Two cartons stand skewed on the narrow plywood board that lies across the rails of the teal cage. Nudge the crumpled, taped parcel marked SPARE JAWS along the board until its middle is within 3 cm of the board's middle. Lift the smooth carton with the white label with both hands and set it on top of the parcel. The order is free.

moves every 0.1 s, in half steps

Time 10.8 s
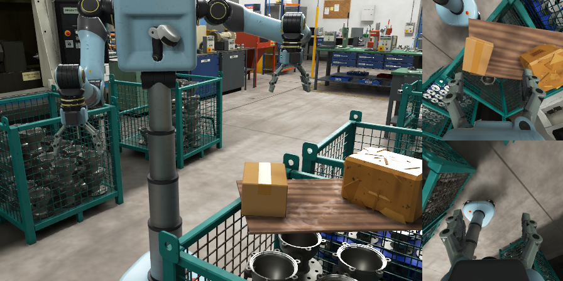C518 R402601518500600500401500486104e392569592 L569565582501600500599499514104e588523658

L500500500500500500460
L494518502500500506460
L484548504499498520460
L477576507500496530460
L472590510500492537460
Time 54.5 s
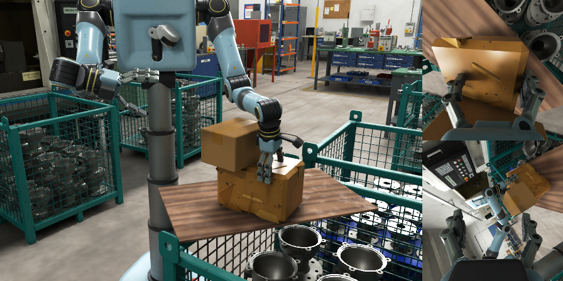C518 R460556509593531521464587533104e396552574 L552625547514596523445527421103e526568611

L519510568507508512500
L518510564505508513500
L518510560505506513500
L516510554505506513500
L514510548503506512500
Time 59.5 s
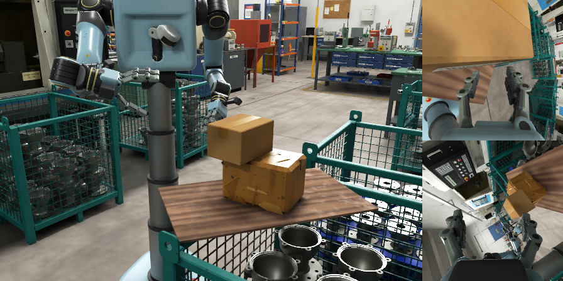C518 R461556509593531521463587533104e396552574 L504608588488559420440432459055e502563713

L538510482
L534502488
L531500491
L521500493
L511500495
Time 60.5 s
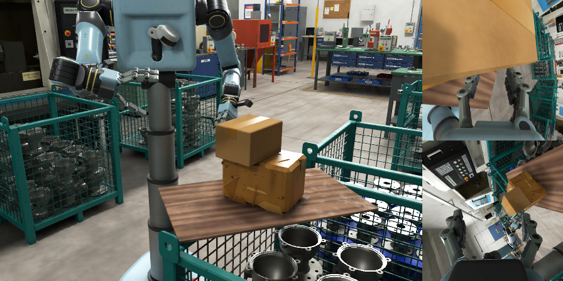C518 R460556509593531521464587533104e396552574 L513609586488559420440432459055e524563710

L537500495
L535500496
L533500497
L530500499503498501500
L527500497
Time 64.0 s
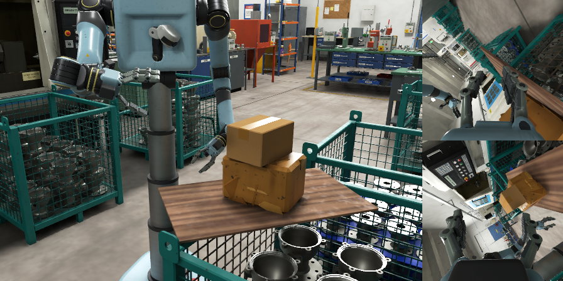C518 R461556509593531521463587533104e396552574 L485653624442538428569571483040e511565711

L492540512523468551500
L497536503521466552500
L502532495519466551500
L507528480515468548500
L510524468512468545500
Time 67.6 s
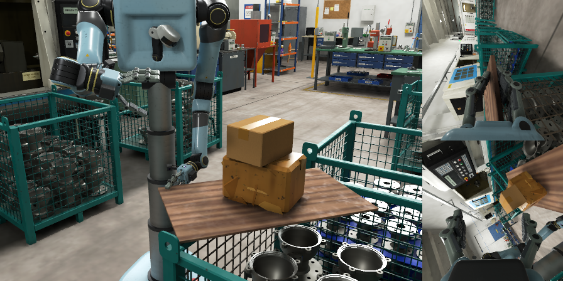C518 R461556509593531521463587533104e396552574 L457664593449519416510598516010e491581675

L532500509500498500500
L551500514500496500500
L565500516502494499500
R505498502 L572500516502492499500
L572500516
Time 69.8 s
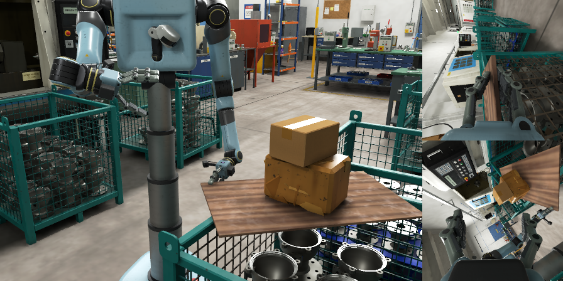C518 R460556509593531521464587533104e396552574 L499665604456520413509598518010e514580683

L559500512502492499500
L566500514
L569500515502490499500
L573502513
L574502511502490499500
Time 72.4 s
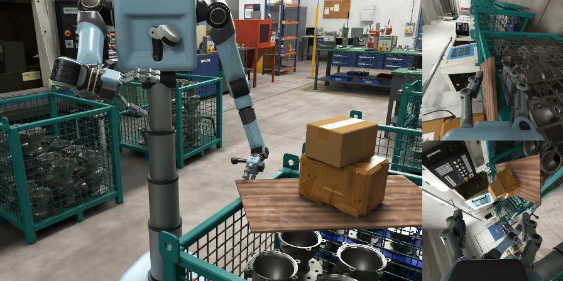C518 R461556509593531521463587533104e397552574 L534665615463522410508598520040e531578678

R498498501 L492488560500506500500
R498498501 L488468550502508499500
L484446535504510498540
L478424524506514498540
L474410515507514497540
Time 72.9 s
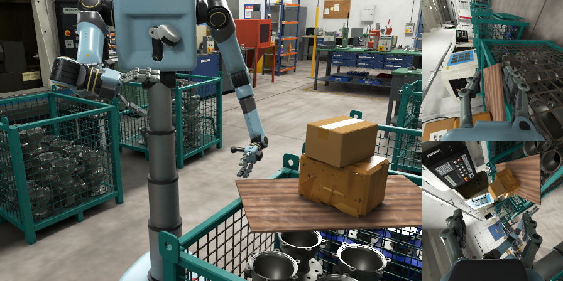C518 R461556509593531521463587533104e396552574 L531655626456525414512597522053e534568699

L473408509507514497540
L475412508507514497538
L479422507506512498500
L483436505504510498500
L488464503
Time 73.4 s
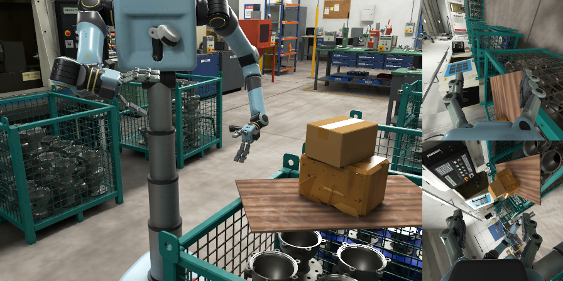C518 R461556509593531521463587533104e396552574 L525634628448533421518594528104e545548715

hold
L500498500
hold
hold
hold
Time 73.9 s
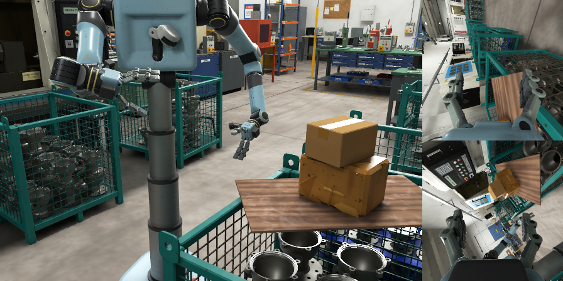C518 R461556509593531521463587533104e396552574 L525633628447532421518595527104e546546715

hold
hold
hold
hold
hold
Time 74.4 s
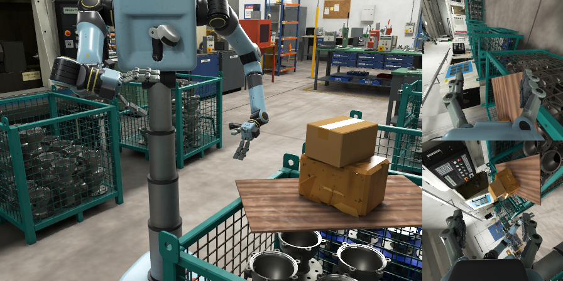C518 R461556509593531521463587533104e396552574 L525633628447532421518595527104e546546715

done
